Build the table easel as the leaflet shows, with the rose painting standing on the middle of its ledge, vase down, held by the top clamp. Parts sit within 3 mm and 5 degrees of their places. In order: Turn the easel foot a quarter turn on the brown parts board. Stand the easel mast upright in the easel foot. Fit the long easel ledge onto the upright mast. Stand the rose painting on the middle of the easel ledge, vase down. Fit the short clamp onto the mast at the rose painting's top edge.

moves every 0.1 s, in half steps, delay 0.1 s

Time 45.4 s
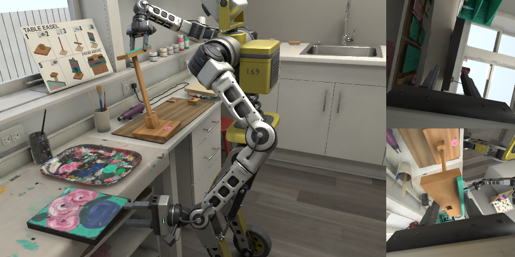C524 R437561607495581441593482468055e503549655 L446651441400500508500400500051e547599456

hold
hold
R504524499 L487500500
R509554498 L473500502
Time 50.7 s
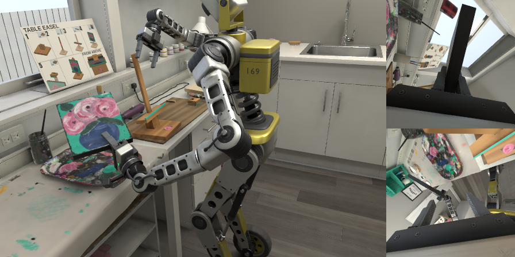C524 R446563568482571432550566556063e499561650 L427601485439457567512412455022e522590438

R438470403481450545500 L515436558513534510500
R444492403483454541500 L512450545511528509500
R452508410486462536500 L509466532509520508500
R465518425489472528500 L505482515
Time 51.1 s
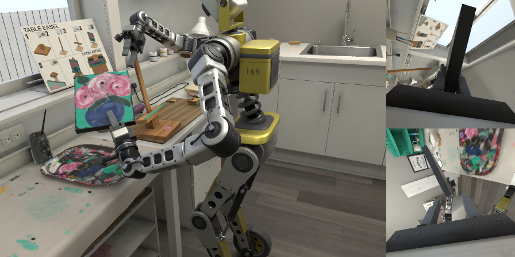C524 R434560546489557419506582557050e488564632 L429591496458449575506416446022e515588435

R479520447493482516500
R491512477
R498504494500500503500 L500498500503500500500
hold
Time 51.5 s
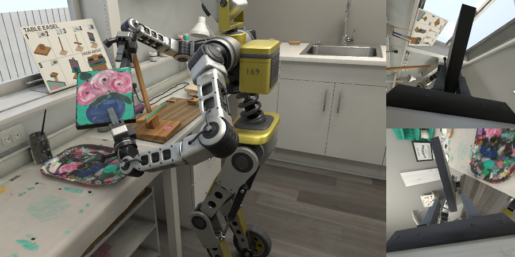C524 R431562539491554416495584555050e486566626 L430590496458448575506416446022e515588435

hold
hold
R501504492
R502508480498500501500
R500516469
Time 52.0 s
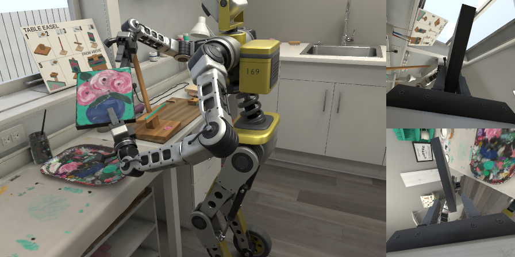C524 R431563538491554416495584554050e486566625 L429590496458448575506416445022e515588435

R497522463500500503500
R499524462
R497522466
R496516474
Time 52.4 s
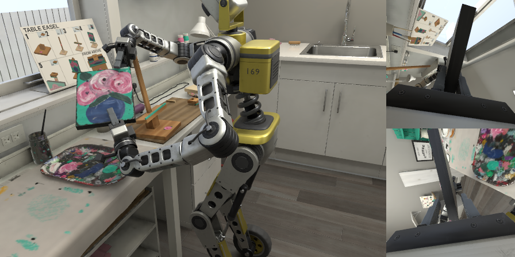C524 R431567531490554416494584554050e485568622 L429590496458448575506416445022e515588435

R499510483
hold
hold
R500500500500500500460
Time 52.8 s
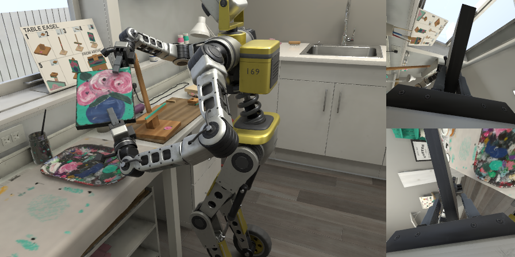C524 R431570527490554416494584554050e484568619 L429590496458448575506416445022e515588435

R500500500500500500460
R500500500500500500464
L500496500504500502500
hold
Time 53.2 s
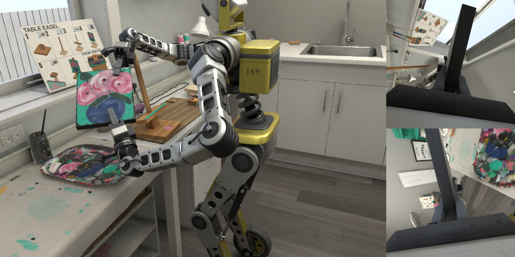C524 R430570527490554416494584554021e484568619 L429590496458448575506416446022e515588435

hold
L502496499503500500529
hold
hold
L500502500
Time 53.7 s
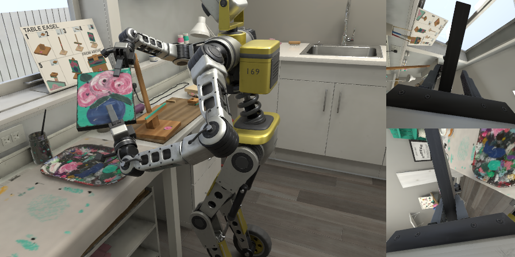C524 R430570527490555417494583556021e484568618 L429590496458448574506417445051e515588435

L502504499500500500500
L507510489
L515518477
L520524465
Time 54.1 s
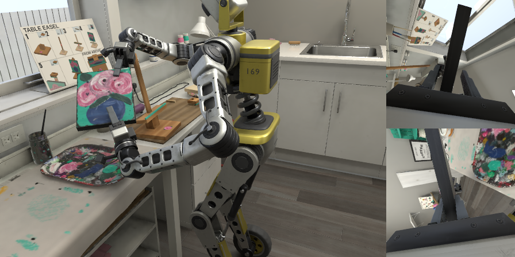C524 R430570527490555417494583555021e484568618 L431592493458448574506417445051e516588435

R503496503498498501500 L522528458
R504496517504494507500 L516536454503502503500
R507494536511490517500 L510542450505504506500
R510492552517484523500 L506542448505504509500
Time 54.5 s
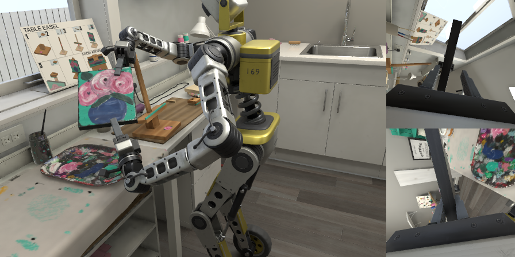C524 R431570531491559420487579559021e485566621 L435600483460446574507418443051e516590437

R512490563518478527500 L504538446504502507500
R516484568520474530500 L509532445501500502500
R518482571520472530500e511484535 L516526447497500497500e496492495
R521480568519470528500 L522518452496498493500
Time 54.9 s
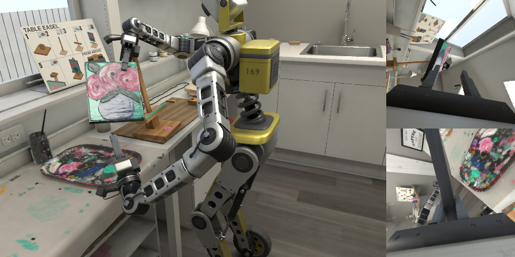C524 R435567545492570429459563566021e486561629 L437607471462444574508418443051e513592438

R520482567519468526500 L523512462495496491500
R521482568519466526500 L513504478496496495500
R523486573519466523500 L505500493
R525492579520464520500
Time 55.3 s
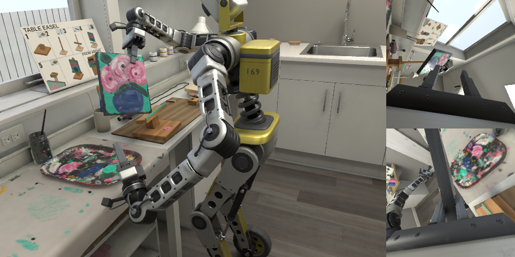C524 R440564561495580440433542561021e489556636 L440609465458448574506417445051e516590436

R526498586521464516500
R531504595522466513500
R533510603523468509500e536486551
R532518612524470506500e548466562
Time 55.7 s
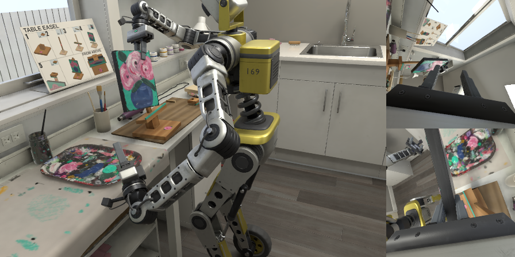C524 R446565582501589455415524546021e495553645 L440609466458448574506417445051e516590436

R528522610521472503500e552454561
R516526599516478500500e545466546
R501530581510486497500e528478526
R484530555506492498500e511492509
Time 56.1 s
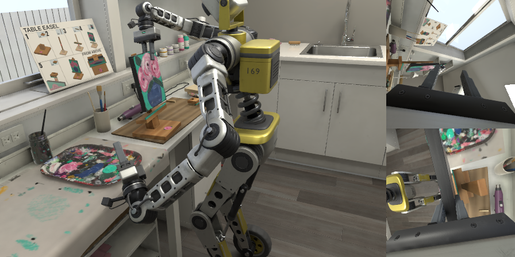C524 R450571602507594468408518534021e503546654 L440609466458448574506417445051e516590436

R476524534503496500500
R477520517
R482512507499500498500
R490504503
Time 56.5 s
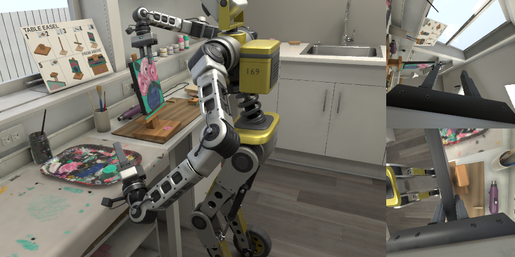C524 R445576609509595470407519532021e503546654 L440609466458448574506417445051e516590436

hold
hold
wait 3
L500502500
hold
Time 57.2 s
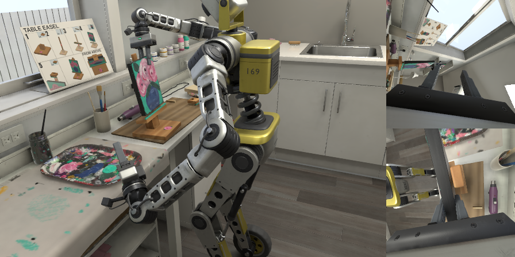C524 R444577609509595470407519532021e502546654 L440609466458448574506417445051e516590436

hold
hold
R499500498497500500500
R496504498497500503500
R497508497
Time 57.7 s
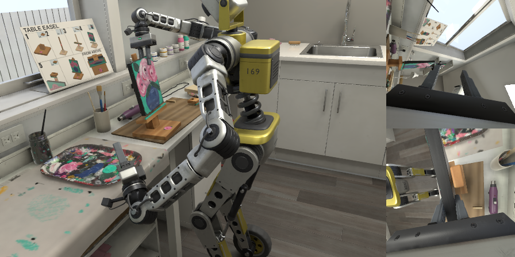C524 R444577609509595470407519532021e502547654 L440609466458448574506417445051e516590436

R499508498
R502506499
R502504499
R500502500
